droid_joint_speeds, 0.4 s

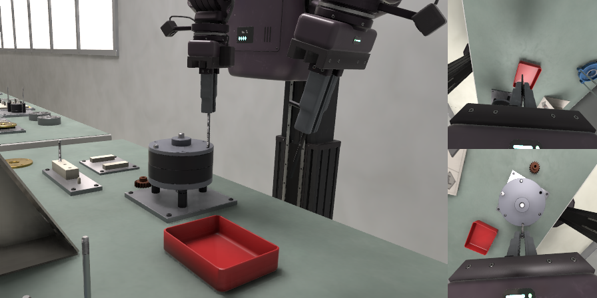R joints 121 -10 -109 92 -64 30 -109, 378 128 204, -1 0 -100, -84 -54 1, 9. L joints 142 70 -144 91 -80 29 24, 460 428 222, 4 -26 -97, 99 14 0, 5. Torso joints 779. Base. Camera 855 725 293, -64 -74 -22, -76 65 4

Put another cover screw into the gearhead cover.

[-0.02, -0.01, -0.02, 0.00, 0.01, -0.02, 0.00, 1.00, 0.00, 0.00, 0.00, 0.00, 0.00, 0.00, 0.00, 1.00, 0.000, 0.000, 0.000, 0.000]
